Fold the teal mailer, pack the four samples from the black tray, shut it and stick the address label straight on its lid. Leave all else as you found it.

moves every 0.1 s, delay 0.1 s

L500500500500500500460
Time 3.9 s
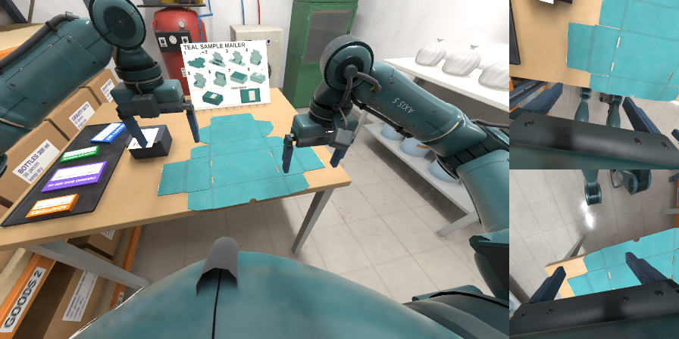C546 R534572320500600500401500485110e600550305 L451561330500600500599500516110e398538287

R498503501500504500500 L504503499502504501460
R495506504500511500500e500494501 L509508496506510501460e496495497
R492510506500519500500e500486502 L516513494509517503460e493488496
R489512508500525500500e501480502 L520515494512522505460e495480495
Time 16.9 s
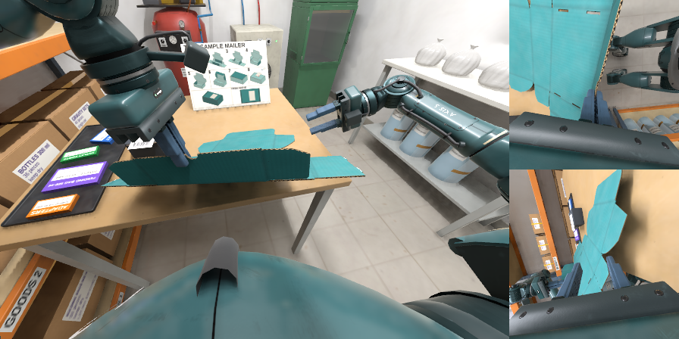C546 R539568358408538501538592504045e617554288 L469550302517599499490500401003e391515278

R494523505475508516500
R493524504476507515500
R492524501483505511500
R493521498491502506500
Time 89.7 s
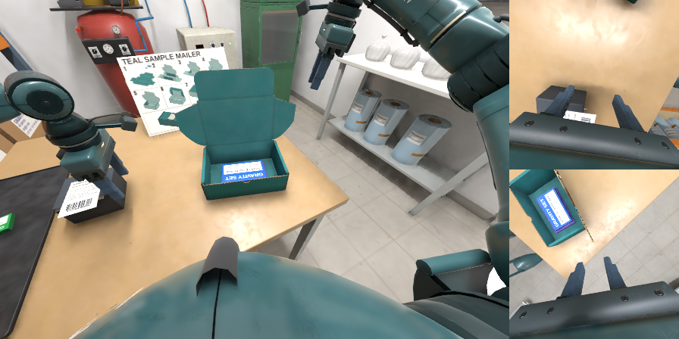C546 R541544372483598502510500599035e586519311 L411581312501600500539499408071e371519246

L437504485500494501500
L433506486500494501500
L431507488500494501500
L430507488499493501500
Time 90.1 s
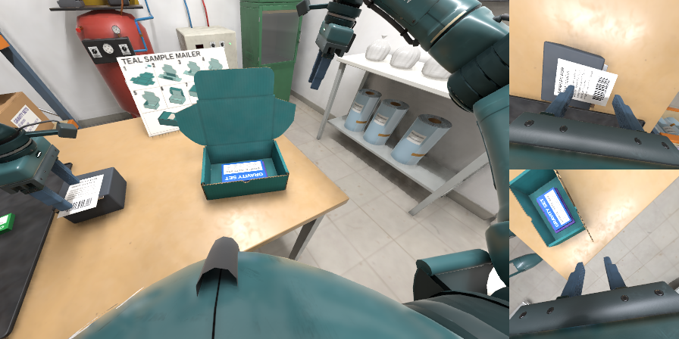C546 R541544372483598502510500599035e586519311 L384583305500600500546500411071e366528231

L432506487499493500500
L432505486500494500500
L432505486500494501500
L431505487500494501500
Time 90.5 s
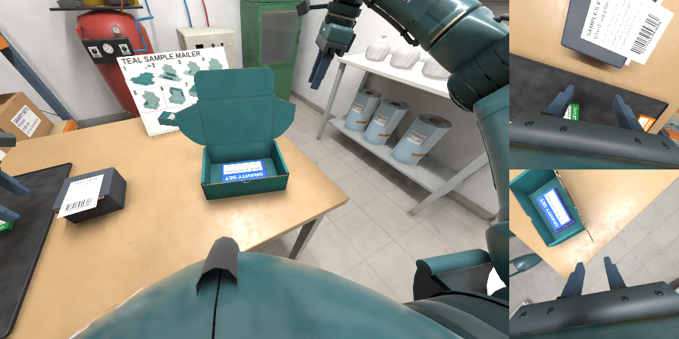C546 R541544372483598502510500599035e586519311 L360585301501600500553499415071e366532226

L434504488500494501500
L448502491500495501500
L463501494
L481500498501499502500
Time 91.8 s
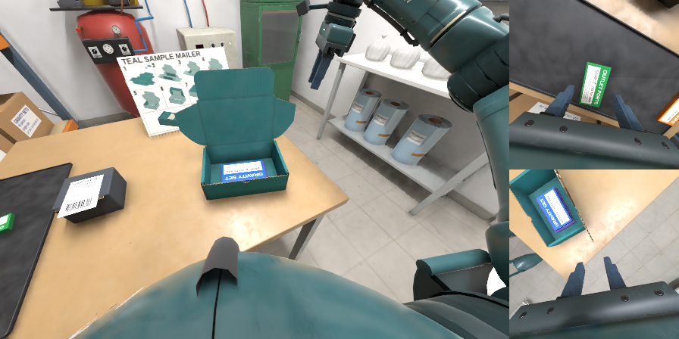C546 R541544372483598502510500599035e586519311 L329591295500600500561500421071e366533229

L501534500
L501523500500501500470
L501512500
L501504501500500500500
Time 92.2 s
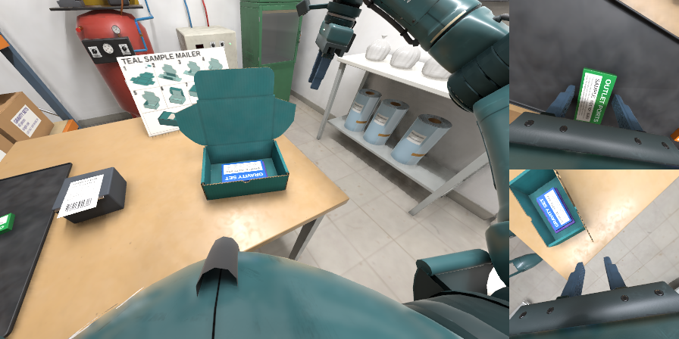C546 R541544372483598502510500599035e586519311 L330605295500600500560500420060e366535231

hold
hold
hold
L500497500
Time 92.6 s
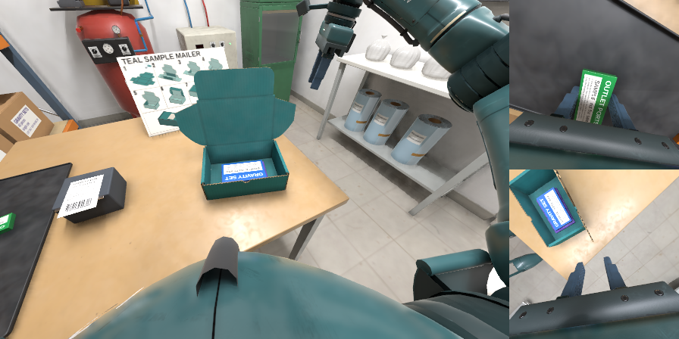C546 R541544372483598502510500599035e586519311 L330605295500600500561500420053e366535231

L501483500
L505467501
L518452505500502500500
L532448509500503499500
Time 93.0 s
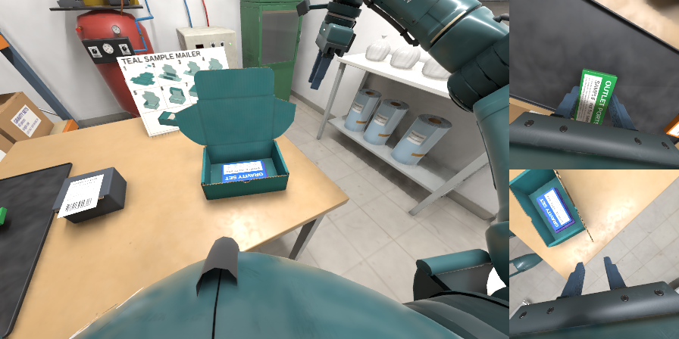C546 R541544372483598502510500599035e586519311 L333593296500600500560500420053e366534228

L547457513499504500500
L557473515499505500500
L565486517500506499500e501493505
L569493518500506499500
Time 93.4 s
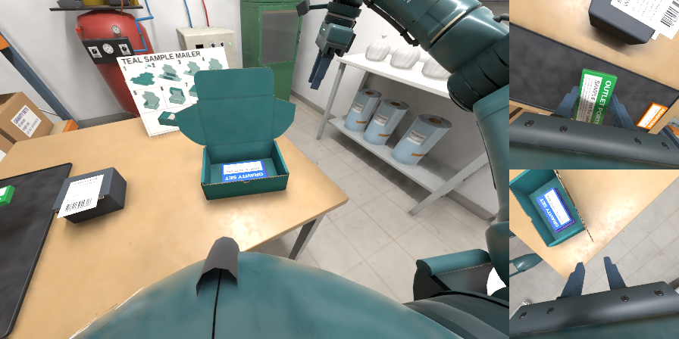C546 R541544372483598502510500599035e586519311 L355580302500600500554500416053e366532228

L569496517500505499500
L568498516499505499500
L567499516500506499500e505487526
L567499517500506499500e507485530
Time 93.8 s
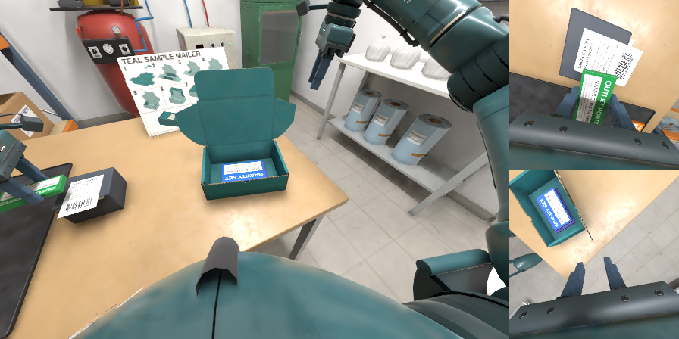C546 R541544372483598502510500599035e586519311 L380579308500600499549500413053e366529233

L567498517500506499500e510484535
L567499518500506499500e514484540
L567500519500506499500e518484543
L567501520500506499500e523486547
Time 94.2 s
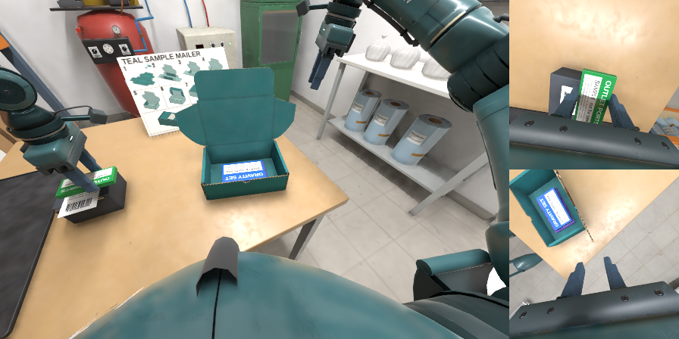C546 R541544372483598502510500599035e586519311 L411578316500600500540500408053e373521252

L567500520500506500500e528486548
L567500520500506499500e533488548
L565500521500506499500e537490546
L563499522500506499500e541493544
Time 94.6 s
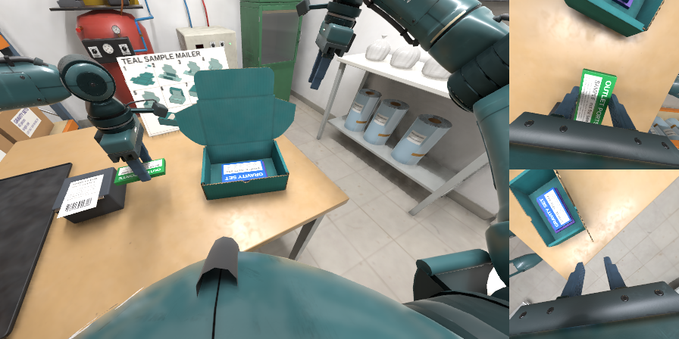C546 R541544372483598502510500599035e586519311 L438578325500600499532499405053e386516272

L563500524501506500500e545496542
L562500525501506500500e548498538
L562502524500506500500e552501535
L565503524500507499500e556504532
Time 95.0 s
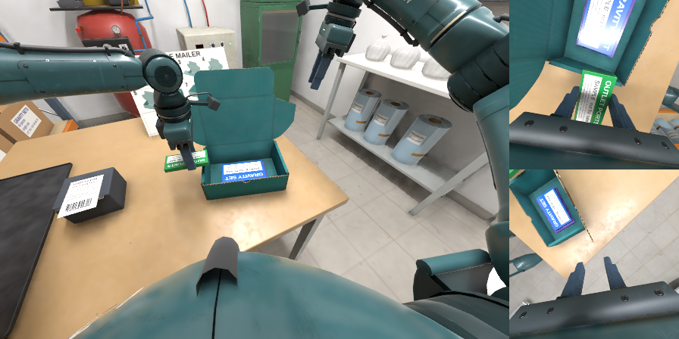C546 R541544372483598502510500599035e586519311 L465578335499600499523499403053e407515289

L565505522501506499500e558506527
L563505520501505499500e559508522
L551504515e550509515
L536504512e536507508
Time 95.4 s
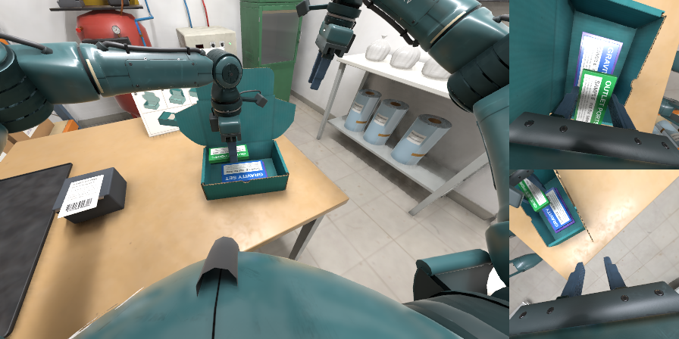C546 R541544372483598502510500599035e586519311 L488580342500600499517499401053e425517297

L517502507501500500500
L505501503
hold
hold
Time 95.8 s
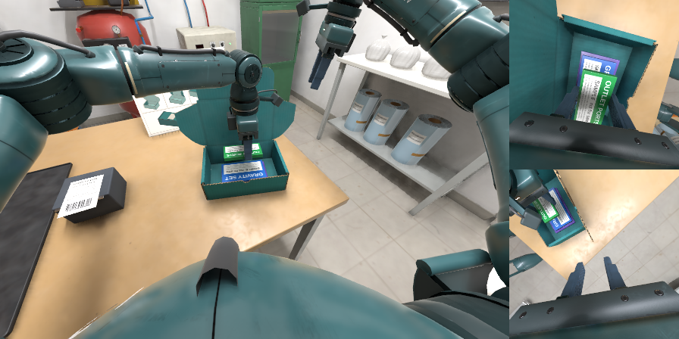C546 R541544372483598502510500599035e586519311 L494581344500600500516500401053e435519299

L500510500
L500521499
L499532498
L499536498
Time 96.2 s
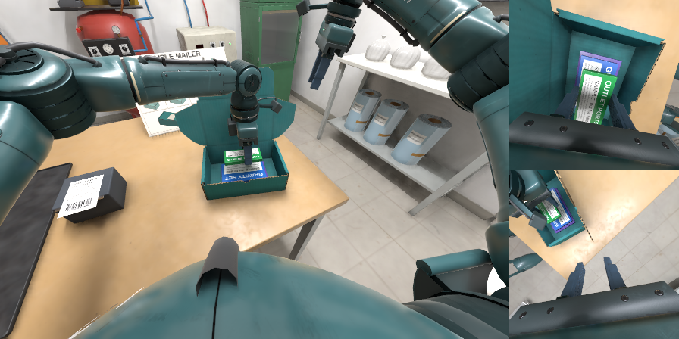C546 R541544372483598502510500599035e586519311 L494588344500600499516500401053e435523300

L499531498
L500522499
L500511499e501501500
L500503500500500500514e501499500
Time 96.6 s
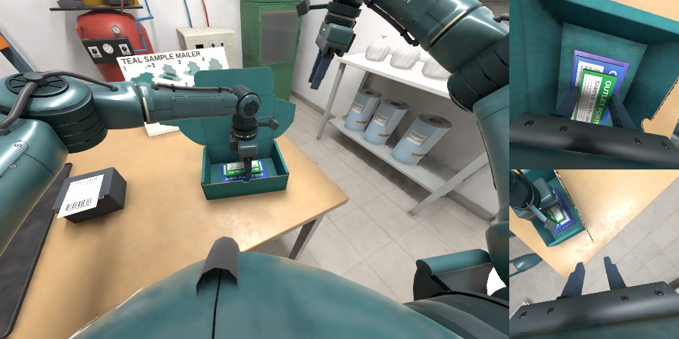C546 R541544372483598502510500599035e586519311 L494599343500600499517499401053e435527301

L500499500500500500512e500499500
hold
hold
L500498500
L500487500
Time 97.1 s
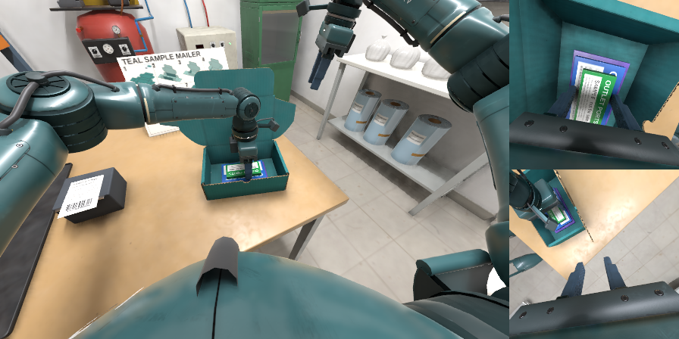C546 R541544372483598502510500599035e586519311 L494599343500600499517499401065e435527301

L500475500
L500468500
L497469498
L479473489e476481492
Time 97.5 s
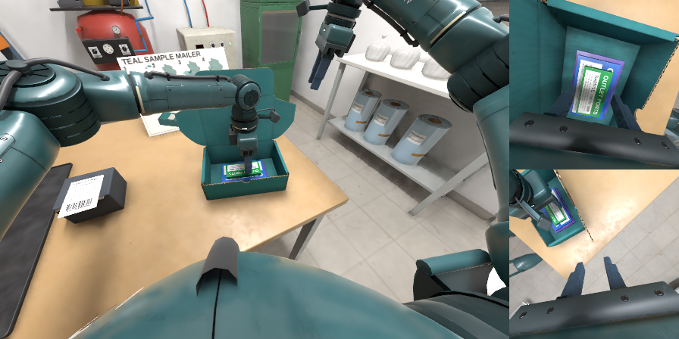C546 R541544372483598502510500599035e586519311 L494588343500600500517500401065e433522300

L459478478500499500500e455478485
L447486470500498500500e443482479
L445493464500497500500e440488474
L446500462499496500500e443494471
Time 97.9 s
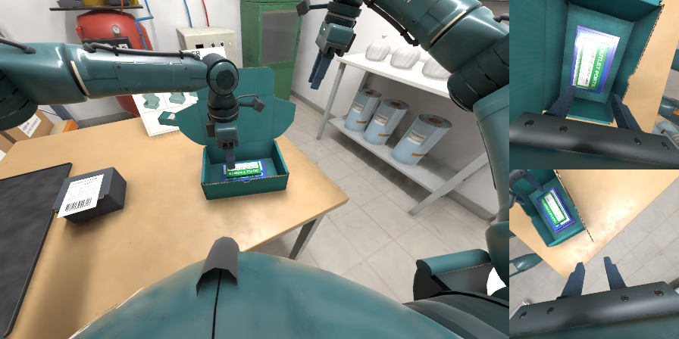C546 R541544372483598502510500599035e586519311 L477580334500600500518500402065e412514292

L447503463499496500506e446498467
L448503461499496500500e450500463
L449501458499496501500
L448501459499496501500
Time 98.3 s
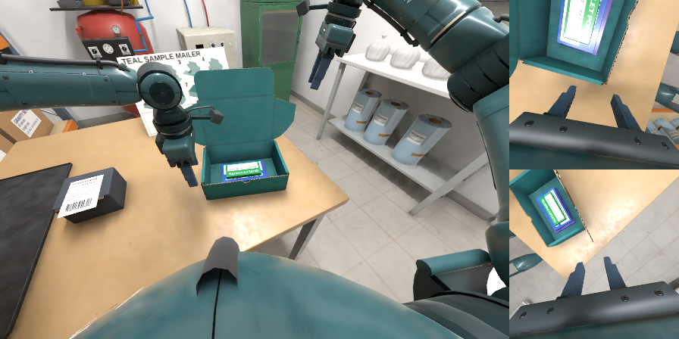C546 R541544372483598502510500599035e586519311 L456581318501600500524500403065e390514276

L448503462499496500500
L447506461499496500500e459514443
L446507458499496501500e463518437
L447505457499496501500e468523431
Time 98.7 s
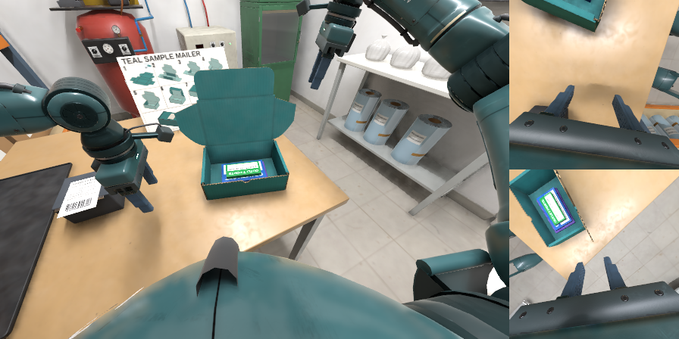C546 R541544372483598502510500599035e586519311 L437582304501600500529500404071e377518259

L449503458500496500500
L448502457500496500500
L448501456499496501500
L449501457499496501500
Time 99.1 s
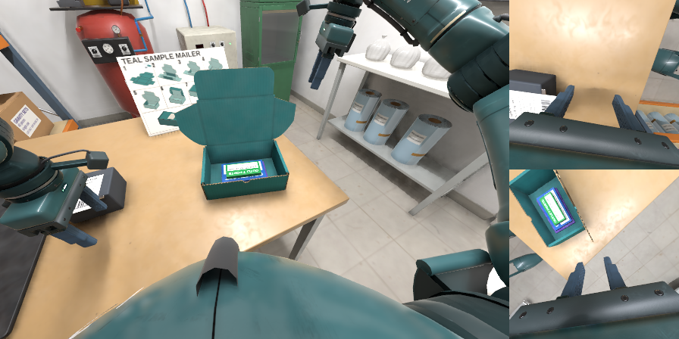C546 R541544372483598502510500599035e586519311 L412583284501600501535500406071e366535221

L449501458499496501500
L449502458499496500500
L448503457499496500500e524524440
L447503459499496501500e525503446
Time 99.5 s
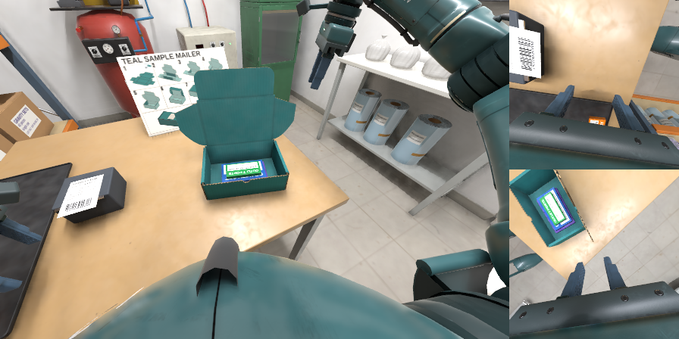C546 R541544372482598502510500599035e586519311 L394583269501600500539500408071e370548200

L445503460499496501500e525486451
L446503461499496501500e523476460
L448504462499496501500e521481467
L458503468499497501500
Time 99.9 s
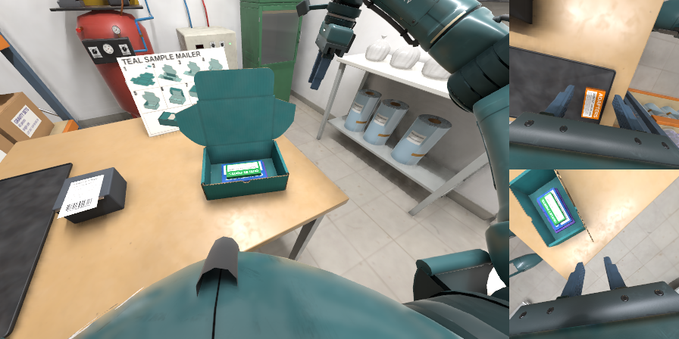C546 R541544372483598502510500599035e586519311 L370585250501600500545499411071e383543176

L471501477500498501500
L485501488
L494500496
hold
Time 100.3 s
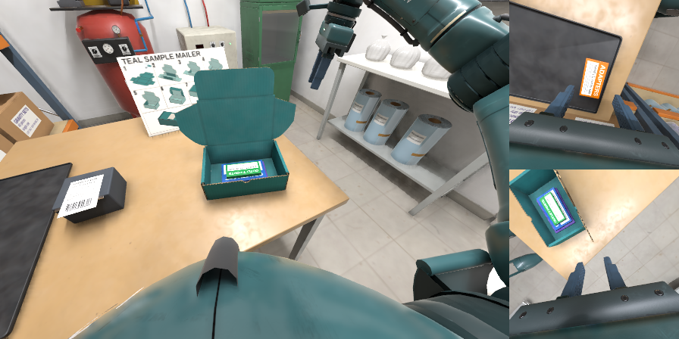C546 R541544372483598502510500599035e586519311 L360585242501600500547500412071e385543173

hold
L501511501
L502523502
L501534502e501503499
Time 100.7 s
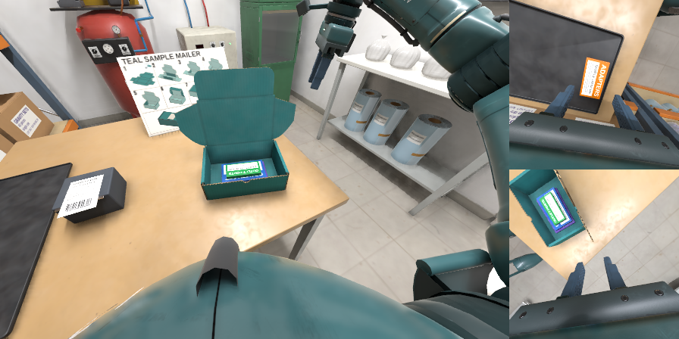C546 R541544372483598502510500599035e586519311 L360588242500600500547500412071e385543173

L499537502e500504500
L499532502e499505502
L500524501500500500471
L500512501
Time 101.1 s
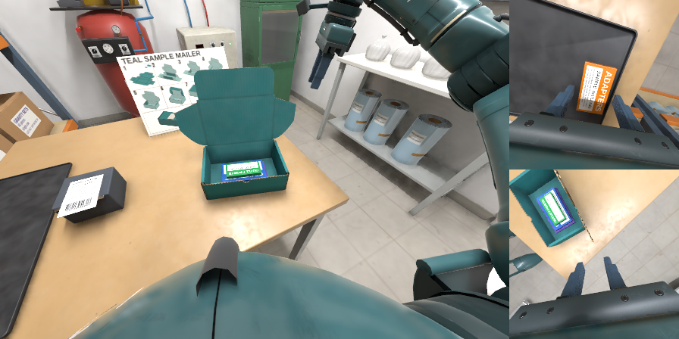C546 R541544372483598502510500599035e586519311 L360603243501600500547499412068e385544173

L500504500
hold
L501500499
hold
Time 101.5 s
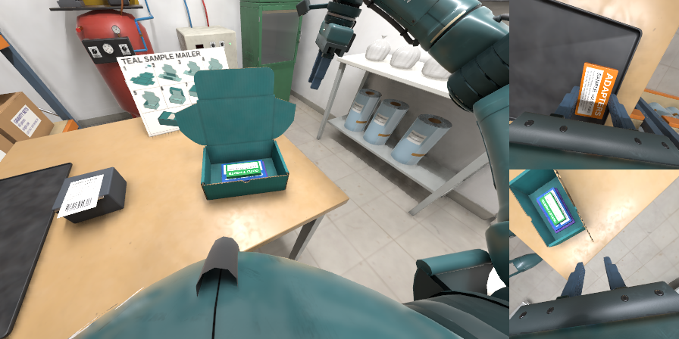C546 R541544372483598502510500599035e586519311 L360604243500600500547499412053e385544173

L500500500
hold
L501498500
L504485501
L510471504
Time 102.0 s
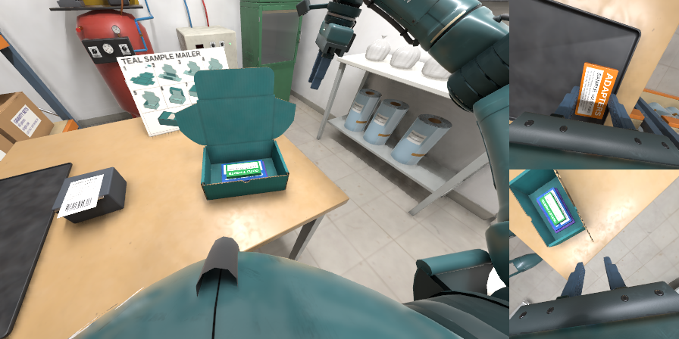C546 R541544372483598502510500599035e586519311 L361602243501600500547500412053e385544173

L521461514500501500500
L533460524500503500500e487499516
L542466532500504500500e481500524
L546473535500504500500e476498535
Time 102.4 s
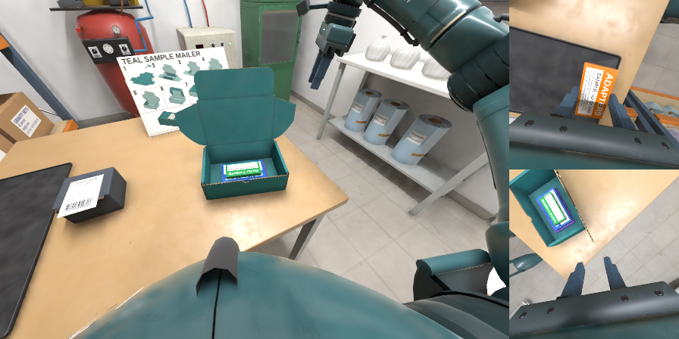C546 R541544372483598502510500599035e586519311 L370588250500600500545500411053e383543175

L548482538499504500500
L549491540499504499500
L549496543500504499500
L549498543501504499500
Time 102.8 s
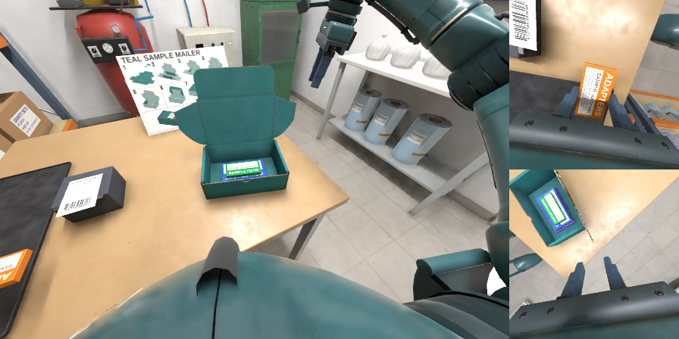C546 R541543372483598502510500599035e585519311 L393580268500600499539499408053e370539199

L550499543501504499500
L551499542500504499500e492489574
L551498541500504500500e499487576
L552497541501503500500e507486576
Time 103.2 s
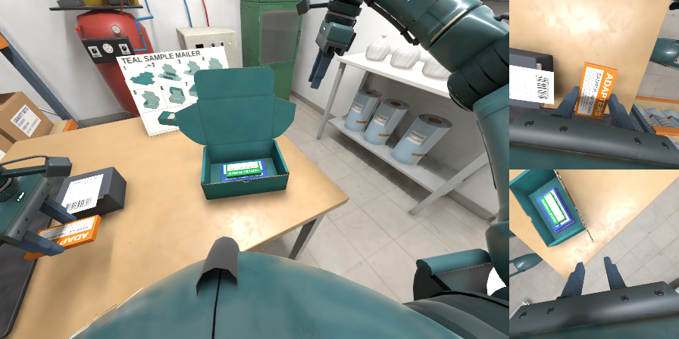C546 R541544372483598502510500599035e586519311 L414580286500600499534499406053e366535230

L552498541501503499500
L552498541500504499500
L552498542500504499500
L551498543501504500500
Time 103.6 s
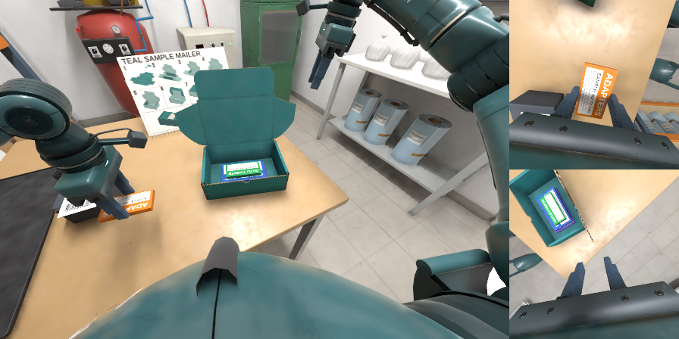C546 R541544372483598502510500599035e586519311 L433579301500600499529499404053e371532253

L549498542501504500500
L548499542501504500500e541493549
L549500542501504499500
L551501542501504499500
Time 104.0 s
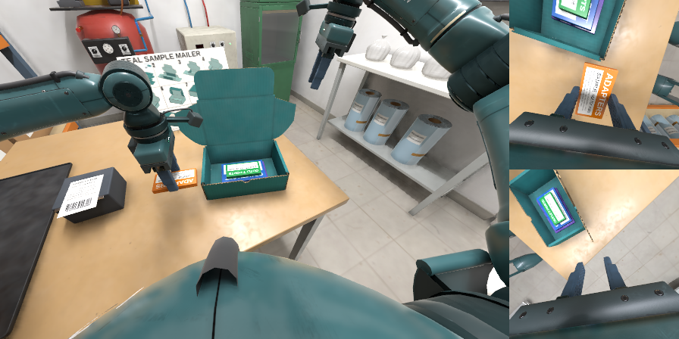C546 R541544372483598502510500599035e586519311 L456579320500600499523499403053e392529282

L552502541501504500500
L551502539501504500500
L550503537501504499500
L547505533501503499500e553500520
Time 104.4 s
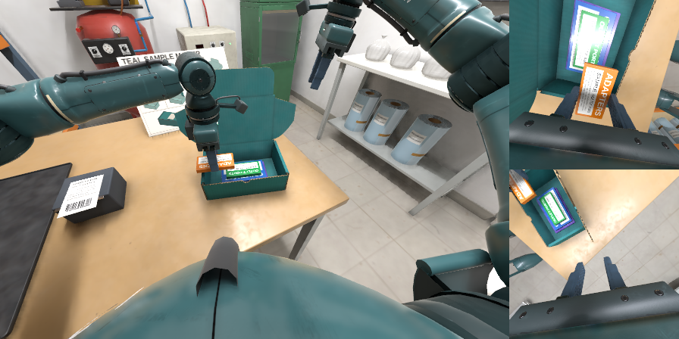C546 R541544372483598502510500599035e586519311 L478580336500600499518499402053e415530296

L540505525
L530504516
L515503508
hold
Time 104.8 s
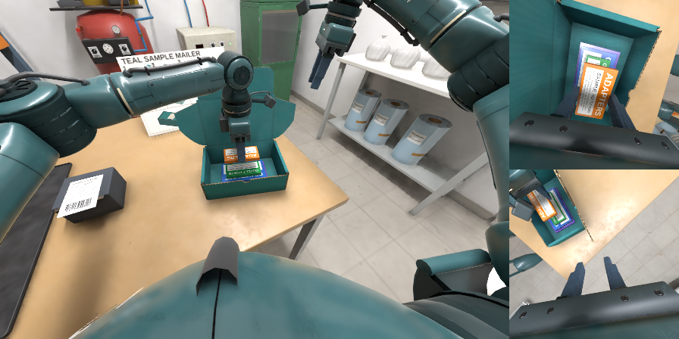C546 R541544372483598502510500599035e585519311 L491581343500600499517499401053e428530300

hold
L499500500
L500503500
L499517501
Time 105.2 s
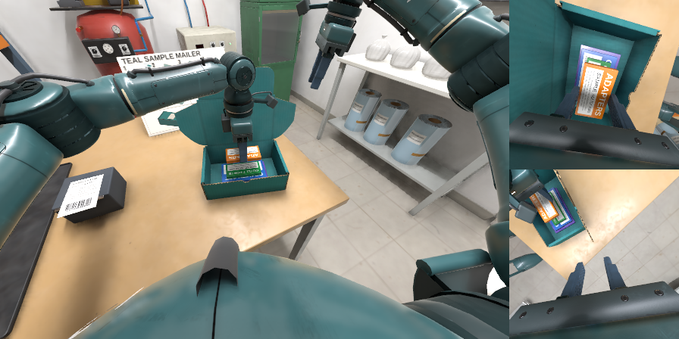C546 R541544372483598502510500599035e586519311 L491582343500600500517500401053e430530301

L498531502
L499533501
L500523500
L501512500
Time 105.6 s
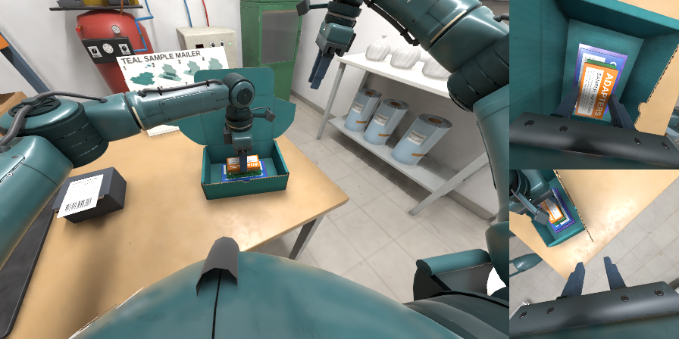C546 R541544372483598502510500599035e586519311 L491593343500600499517499401053e429537301

L500504500500500500514
L500500500500500500512
hold
hold
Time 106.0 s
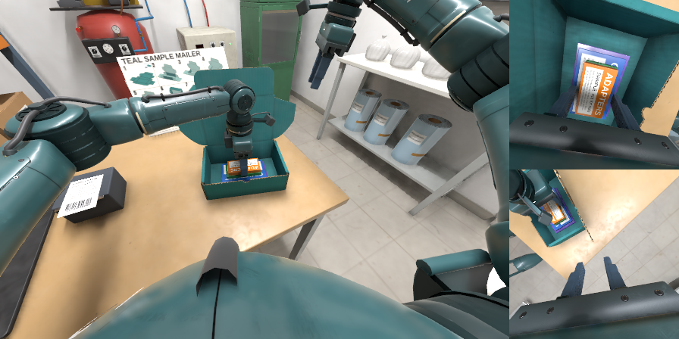C546 R541544372483598502510500599035e586519311 L491594343500600499517499401065e429537301

L500497500
L500483499e500489500
L499467498500500500471e498481499
L490455493e488475496
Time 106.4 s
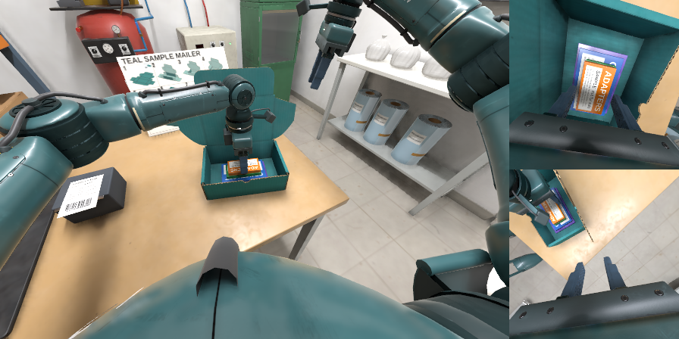C546 R541544372483598502510500599035e586519311 L491588343500600500517500401056e429534301

L479451489e477475492
R500500500 L471451491500498499500e473476490
L468453496501496498500
L465457505501493496500
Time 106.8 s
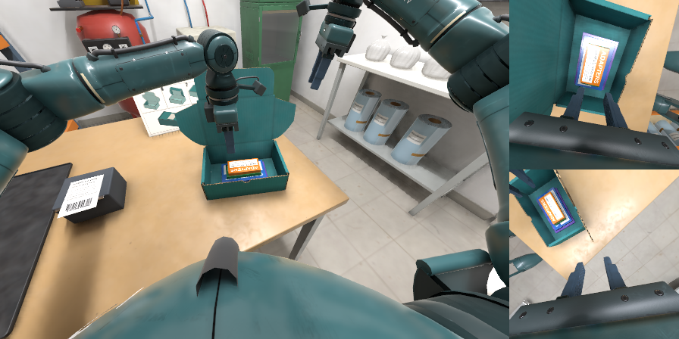C546 R541544372483598502510500599035e586519311 L480568340502600501519500402036e419524297

R497501500 L462460511502491494500
R481503497 L457463515502489493500
R466506493 L455465517502488493500
R465507493 L454471522501489493500e482490487
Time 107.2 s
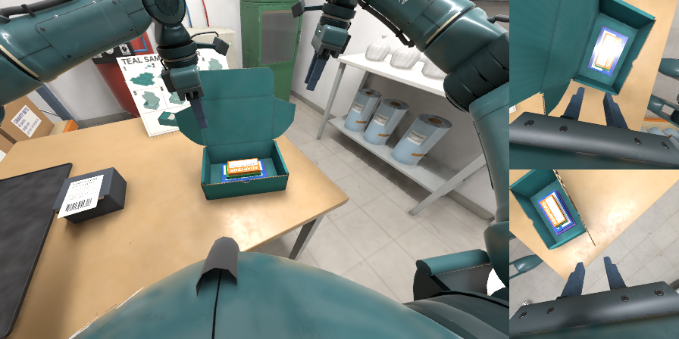C546 R536545371482598502510500599035e584519312 L465553344510599504532501405036e410520292

R476507496 L457478526501492494500
R488505498 L467489525501495497500
L478498521
L490502512
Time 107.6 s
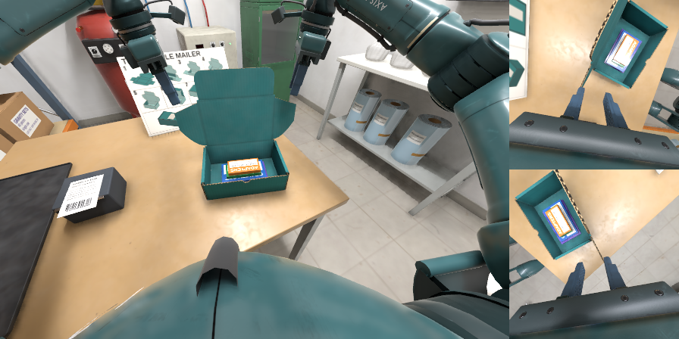C546 R527547369483598502510500599035e580520314 L449546355516598507542499409036e406517290

hold
hold
hold
hold
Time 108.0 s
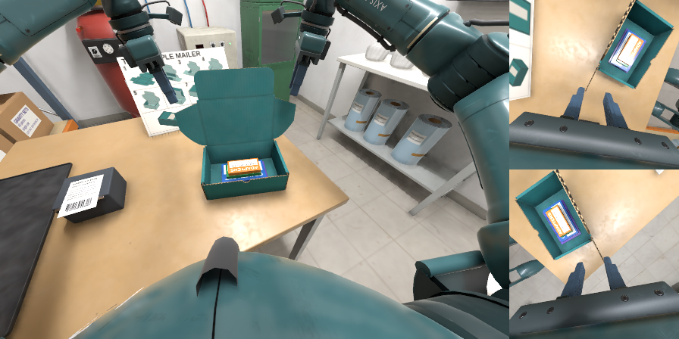C546 R527547369483598502510500599035e580520314 L448546356516598507541500409036e406517290

hold
R499520505497500499500 L502519504497500499500
R499538509494500499500 L503537506495500499500
R498541509494500499500 L502541507494500499500
R499527504 L501528504
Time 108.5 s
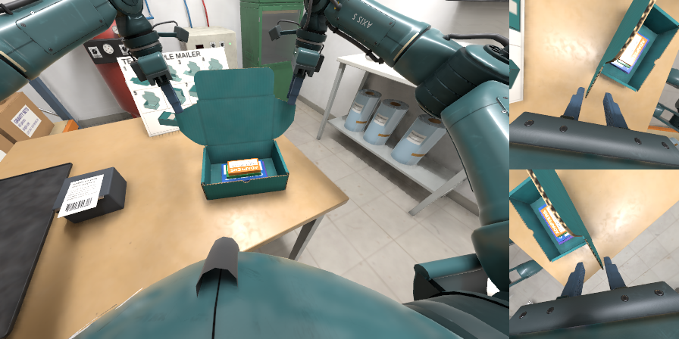C546 R527557371484599496511505599035e578523315 L449556358517599502541495409036e408521291

R500512492503499500500 L503513493502500501500
R501503485507500501464 L504504484507500501464
R500499487 L503500485506500501500e480498488
R500499494502500501500
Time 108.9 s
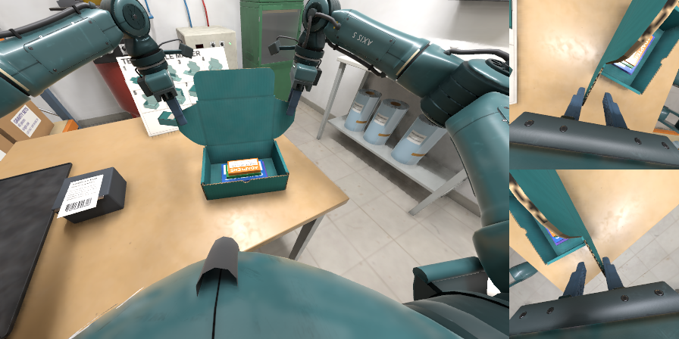C546 R527562368483599501510501599027e583527314 L450561355516599506541499409030e404525290

hold
hold
hold
hold
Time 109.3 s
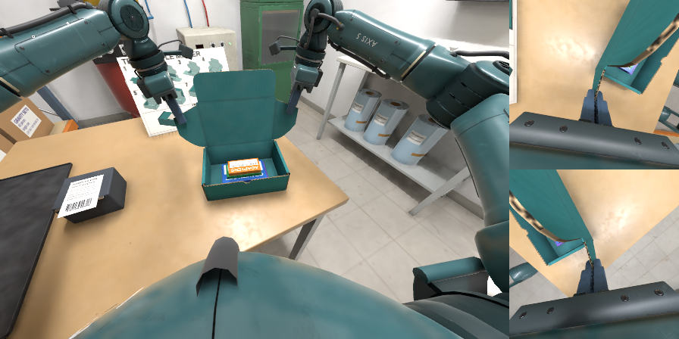C546 R526562367482598501509500600001e585528313 L450561354516599507541500409002e402525289

hold
R500500500500502499500 L499500500500498500500
R500500498500507499500 L500500498500493500500
R500500495500514499500 L501500495500486500500
R499500491500522499500 L504500492500477500500
